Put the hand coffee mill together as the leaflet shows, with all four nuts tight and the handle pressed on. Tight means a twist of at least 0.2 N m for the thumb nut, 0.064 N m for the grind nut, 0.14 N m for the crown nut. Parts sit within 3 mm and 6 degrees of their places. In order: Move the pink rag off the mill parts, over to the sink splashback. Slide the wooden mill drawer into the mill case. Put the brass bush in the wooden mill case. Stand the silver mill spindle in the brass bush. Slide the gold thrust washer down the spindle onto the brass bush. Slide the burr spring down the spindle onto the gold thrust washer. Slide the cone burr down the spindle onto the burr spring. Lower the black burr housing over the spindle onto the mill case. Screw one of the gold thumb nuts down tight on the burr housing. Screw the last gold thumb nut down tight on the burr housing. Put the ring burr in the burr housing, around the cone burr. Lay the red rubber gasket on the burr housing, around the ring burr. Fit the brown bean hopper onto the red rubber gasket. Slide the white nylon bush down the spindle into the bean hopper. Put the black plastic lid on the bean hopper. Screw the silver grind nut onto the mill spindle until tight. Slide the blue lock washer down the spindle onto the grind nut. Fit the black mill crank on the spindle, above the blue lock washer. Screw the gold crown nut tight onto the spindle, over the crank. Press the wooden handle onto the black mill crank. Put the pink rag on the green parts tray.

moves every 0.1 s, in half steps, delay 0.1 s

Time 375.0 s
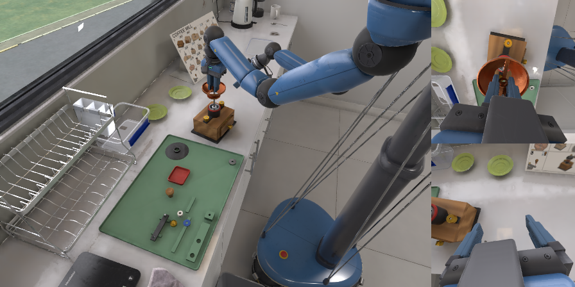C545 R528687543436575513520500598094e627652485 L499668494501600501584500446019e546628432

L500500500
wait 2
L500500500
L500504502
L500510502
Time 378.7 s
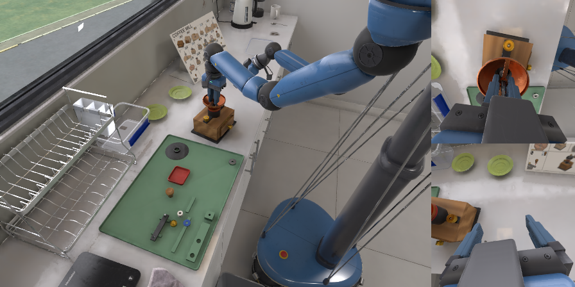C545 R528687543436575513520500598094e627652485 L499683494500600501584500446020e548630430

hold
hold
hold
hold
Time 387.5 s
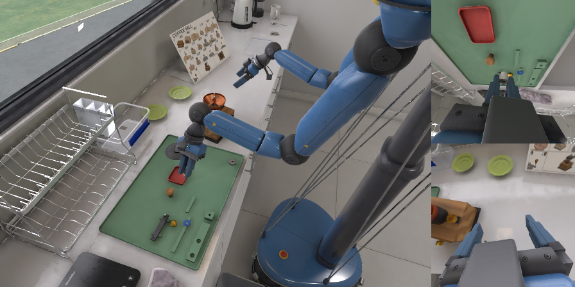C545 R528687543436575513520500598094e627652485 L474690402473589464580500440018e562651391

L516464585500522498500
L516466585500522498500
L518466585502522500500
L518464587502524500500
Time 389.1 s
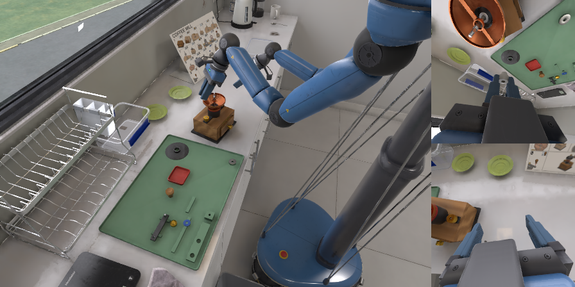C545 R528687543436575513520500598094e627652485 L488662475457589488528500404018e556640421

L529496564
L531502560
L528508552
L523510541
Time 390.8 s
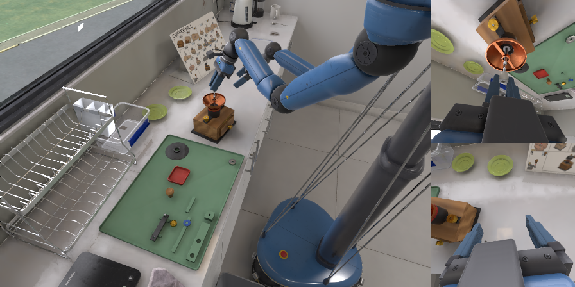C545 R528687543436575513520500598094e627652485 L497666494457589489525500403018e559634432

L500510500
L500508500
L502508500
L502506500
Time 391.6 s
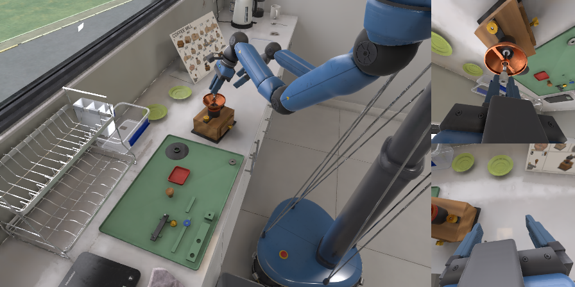C545 R528687543436575513520500598094e627652485 L497670494457589489525500403018e559635431

hold
L498500500
hold
L498502498
L498506498
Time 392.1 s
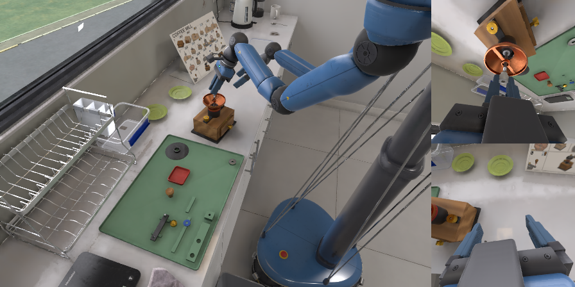C545 R528687543436575513520500598094e627652485 L497670494457589489525500403018e559635431

L500508498
L500508500
L500508500
L500510500
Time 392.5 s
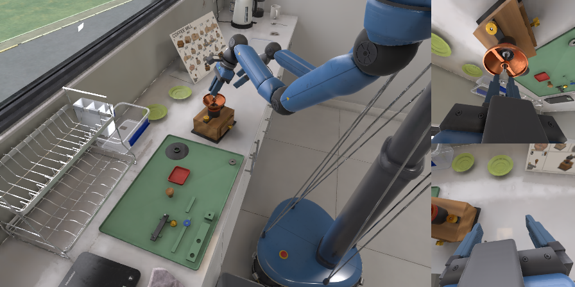C545 R528687543436575513520500598094e627652485 L497672494457589489525500403018e559635431

L502514498
L502516498
L500514500
L500510500
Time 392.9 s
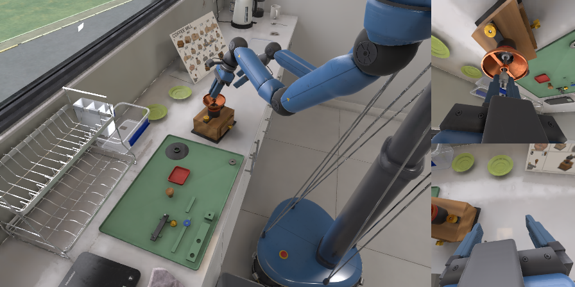C545 R528687543436575513520500598094e627652485 L497675494457589489525500403018e560635431

L500508500
L500506500
L500506500
L500506500
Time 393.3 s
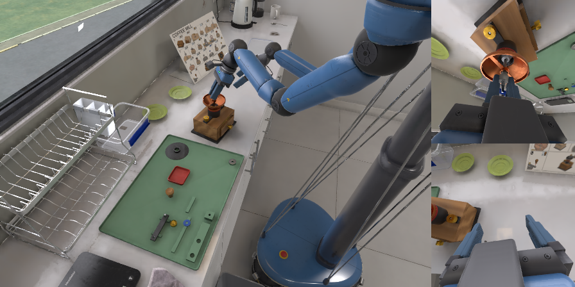C545 R528687543436575513520500598094e627652485 L497677494457589489525500403018e560636430

hold
L500502500
hold
hold
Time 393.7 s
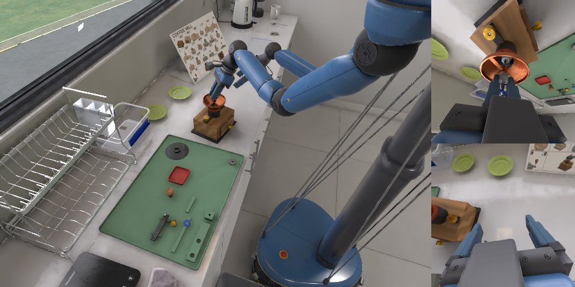C545 R528687543436575513520500598094e627652485 L497678494457589489525500403018e560636430

hold
L500500500
hold
L500502500
L500506500
L502506500
L502506500
hold
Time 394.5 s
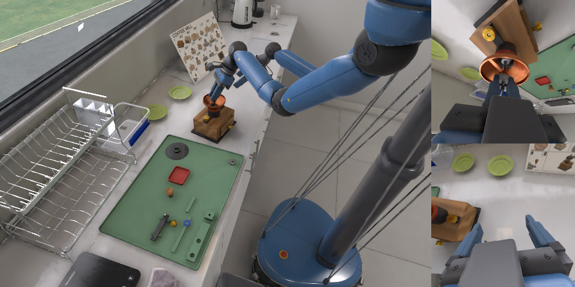C545 R528687543436575513520500598094e627652485 L497679494457589489525500403018e560636430

L500504500
hold
hold
hold
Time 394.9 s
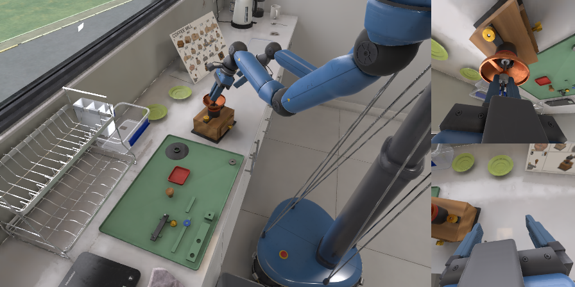C545 R528687543436575513520500598094e627652485 L497679494457589489525500403018e560636430

L500504500500502500518
hold
hold
hold
hold
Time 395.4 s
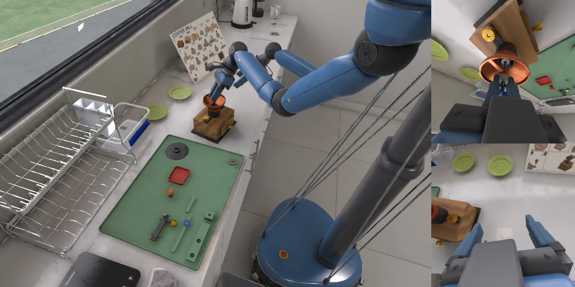C545 R528687543436575513520500598094e627652485 L497679494456589489524500403025e560636430

hold
hold
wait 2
L500484498500500500503
L500468500500500500508
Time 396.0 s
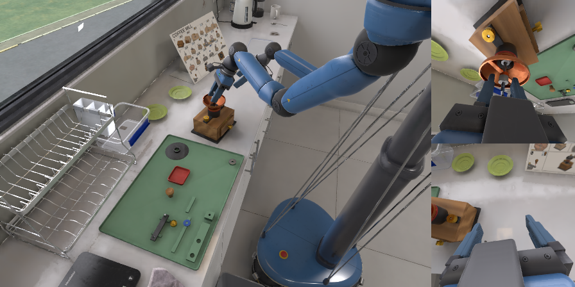C545 R528687543436575513520500598094e627652485 L497679494456589489524500403036e560636430

L502452500
L498442498500500500503
L482448480
L461462459
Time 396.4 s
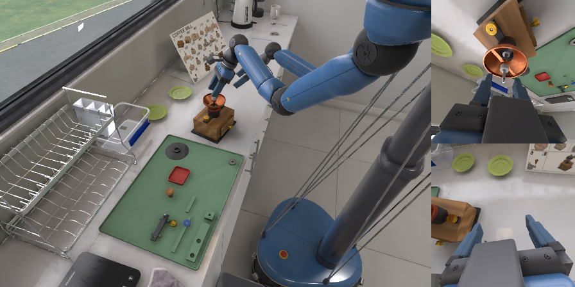C545 R528687543436575513520500598094e627652485 L497668493456589490524501403046e559635430

L444482443
L435498436
L435516436
L439532438500502500500
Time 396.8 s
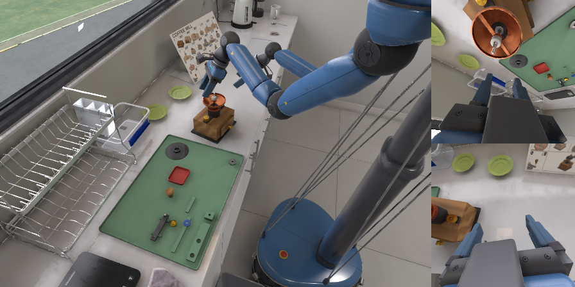C545 R528687543436575513520500598094e627652485 L486665482457589489524500403046e555637426

L444544443500504500500
L448550447
L450554450500504502500
L448556449500504502500
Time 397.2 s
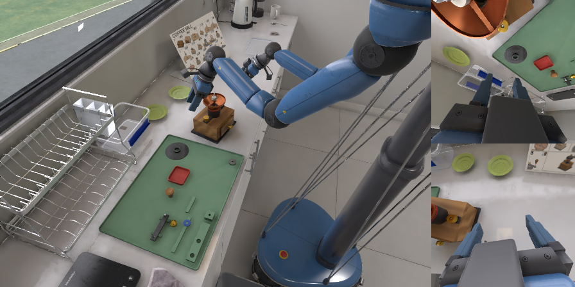C545 R528687543436575513520500598094e627652485 L473674470457590490523500403046e552639418

L445556451500504500500
L447558453500504500500
L457560458
L466562464500502502500
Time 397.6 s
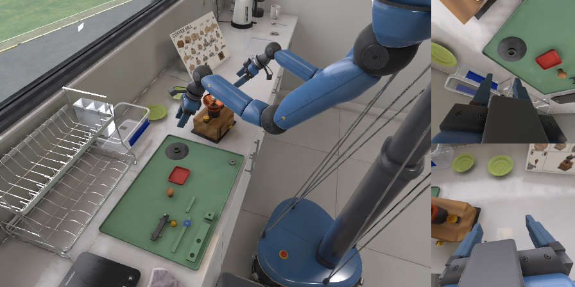C545 R528687543436575513520500598094e627652485 L462687459456590491520500402046e548640413

L479562477
L489564489500502500500
L495564493
L498562496
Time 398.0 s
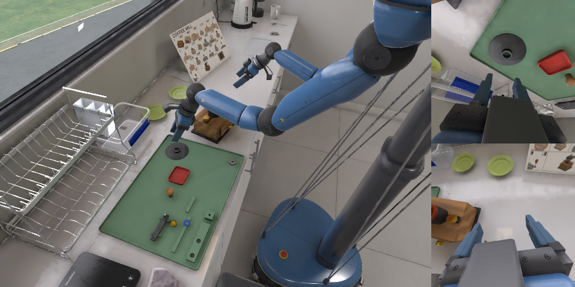C545 R528687543436575513520500598094e627652485 L456701453456589492518500402046e546640411

L500550498
L502536498
L502518500
hold
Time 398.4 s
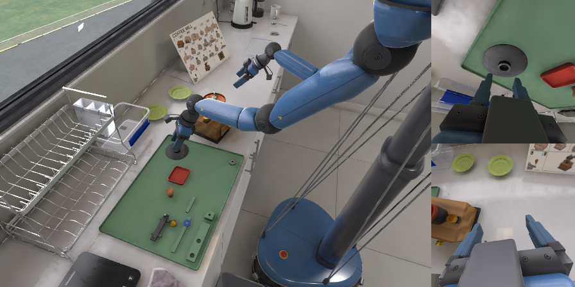C545 R528687543436575513520500598094e627652485 L456713453456589492518500402046e544638412

L500498500
hold
L500500500
L500504500
L502508500500500500503
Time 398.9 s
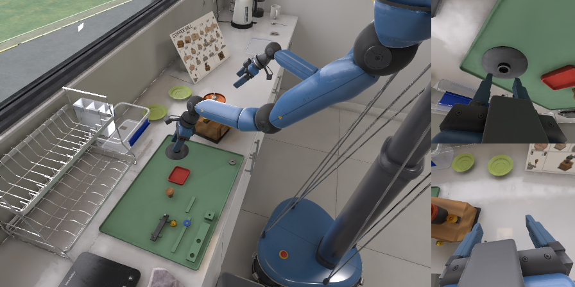C545 R528687543436575513520500598094e627652485 L456713453456589492518500402046e544638412

L500512500
L500516500500500500495
L500518500
L500518498
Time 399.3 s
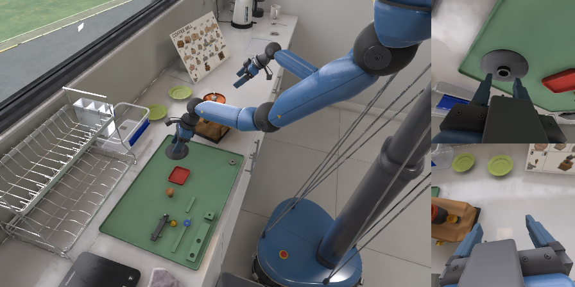C545 R528687543436575513520500598094e627652485 L456716453456589492518500402049e543637413

L500514498
L502510498
L502504500
hold
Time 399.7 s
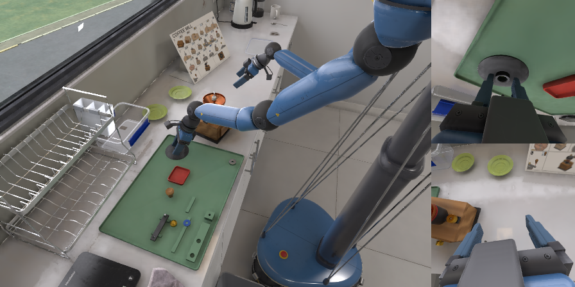C545 R528687543436575513520500598094e627652485 L456719452456589492518500402041e542636413

hold
L500500500
hold
hold
hold
L500498500500500500460
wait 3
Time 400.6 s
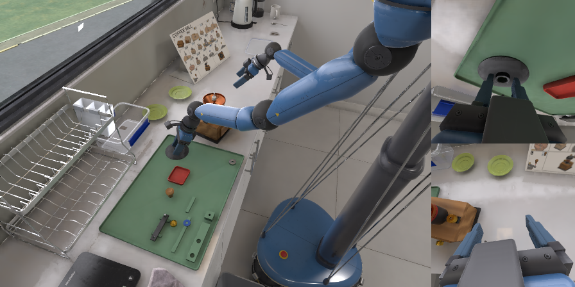C545 R528687543436575513520500598094e627652485 L456719453456589492518500402041e542636414

hold
hold
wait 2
L500484500
L500464500
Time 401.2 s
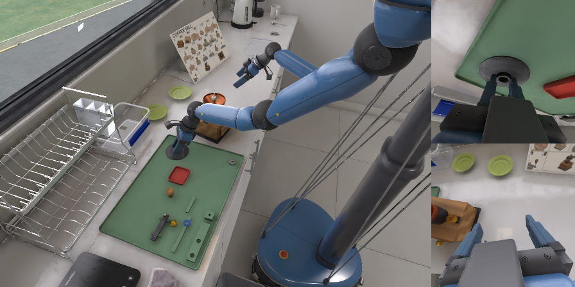C545 R528687543436575513520500598094e627652485 L456719453456589492518500402029e542636414

L500442500
L504428500
L509418509
L516418520500498500500
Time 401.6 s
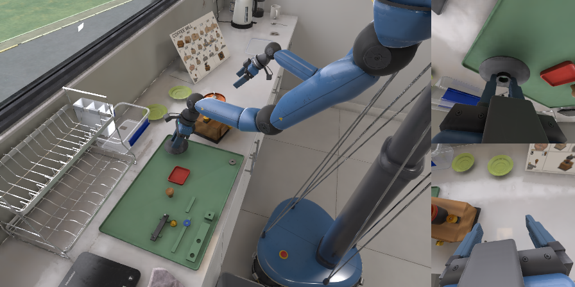C545 R528687543436575513520500598094e627652485 L457706453456589492518500402029e546640411

L523418529
L530418538500498500500
L535420543
L539420543500498500500
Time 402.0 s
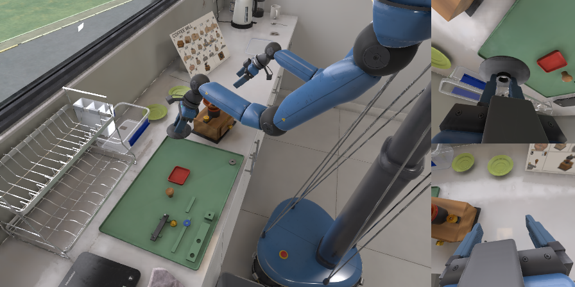C545 R528687543436575513520500598094e627652485 L461690459456589492519501402029e548641412

L539420541498496500500
L539422541
L545430546500498498500
L552440551
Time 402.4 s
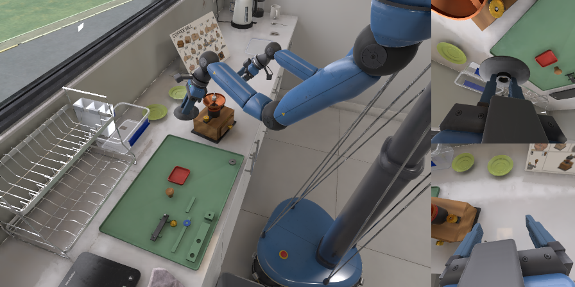C545 R528687543436575513520500598094e627652485 L470673468456589491521500402029e550639418

L564460556500498500500
L571478559
L568490555
L558496549
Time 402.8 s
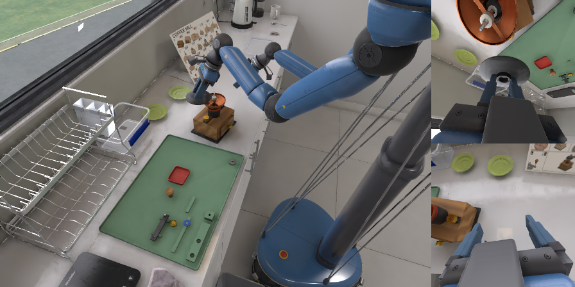C545 R528687543436575513520500598094e627652485 L483664480456589491522500402029e554637424

L549500544
L541502541
L530504534
L523510525
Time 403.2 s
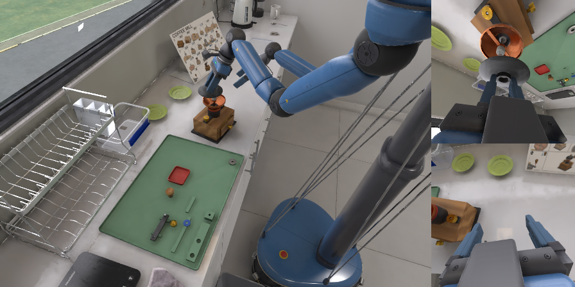C545 R528687543436575513520500598094e627652485 L494663490456589490522500402029e558635430

L512518516
L505526507
L502528500
L500530498
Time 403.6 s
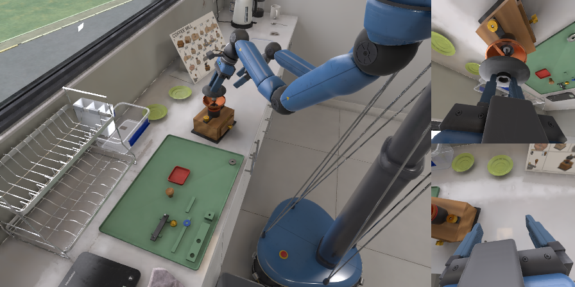C545 R528687543436575513520500598094e627652485 L497668494456589491522500402029e560635431

L498524500
L498516500
L500508500
hold
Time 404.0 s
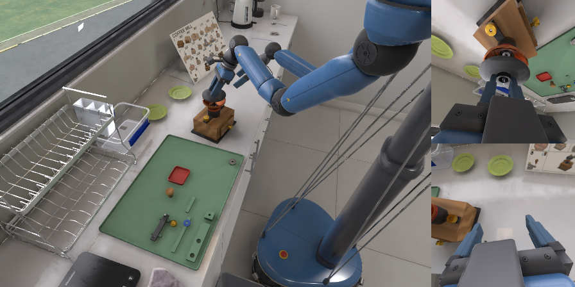C545 R528687543436575513520500598094e627652485 L497672494456589491522500402029e560636430

hold
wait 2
L500502498
L502504498
L502504500
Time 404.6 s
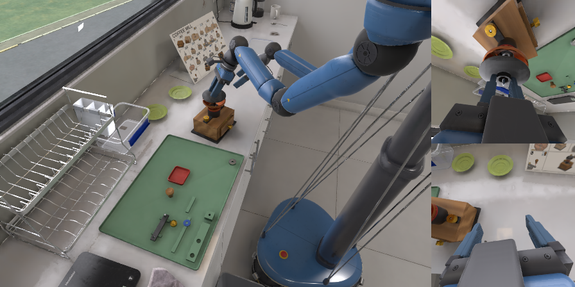C545 R528687543436575513520500598094e627652485 L497673494456589491522500402029e560636430

L502504500
L500504500
L500506500
L500506500
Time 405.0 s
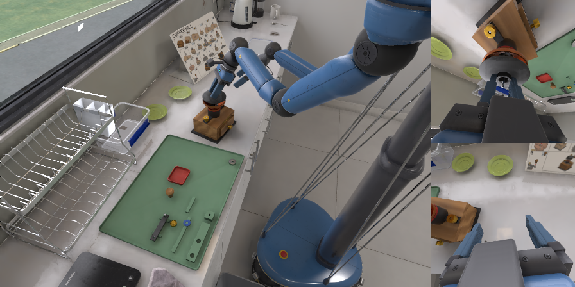C545 R528687543436575513520500598094e627652485 L497674494456589491522501402029e560636430

L500504500
L500504500
hold
L500502498
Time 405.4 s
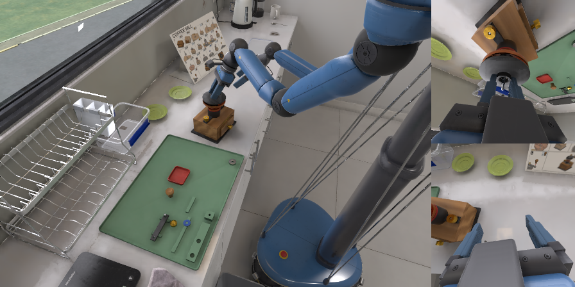C545 R528687543436575513520500598094e627652485 L497676494456589491522500402029e560636430

hold
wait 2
L502500500
L502502500
L500504500
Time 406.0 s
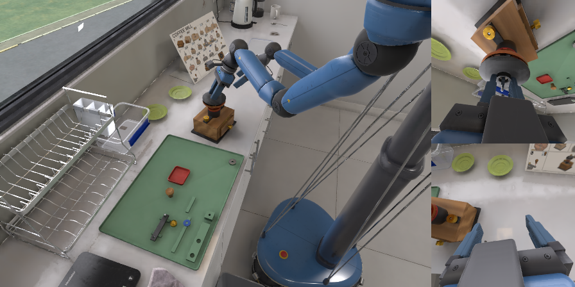C545 R528687543436575513520500598094e627652485 L497676494456589491522501402029e560636429

L500504500
L500504500
L500506502
hold
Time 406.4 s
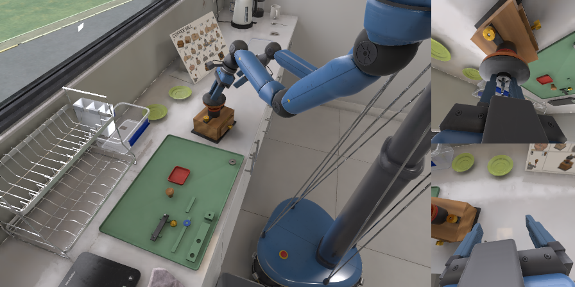C545 R528687543436575513520500598094e627652485 L497677494456589491522501402029e560636429

L500502500
hold
hold
L500502500500500500515
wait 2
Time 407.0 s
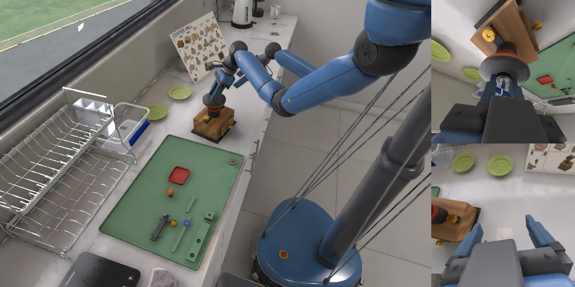C545 R528687543436575513520500598094e627652485 L497678494456589490522500402029e560636430

hold
hold
hold
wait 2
L500486500
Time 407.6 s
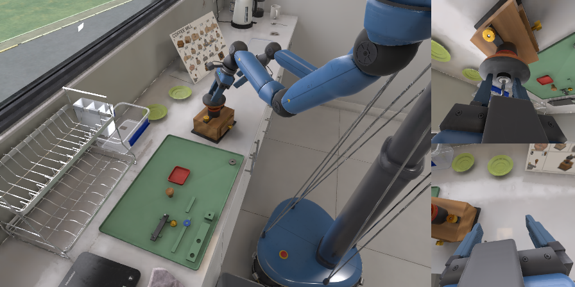C545 R528687543436575513520500598094e627652485 L497678494456589490522500402044e560636430

L500470500500500500505
L502452498
L501444492
L497452471500494498500
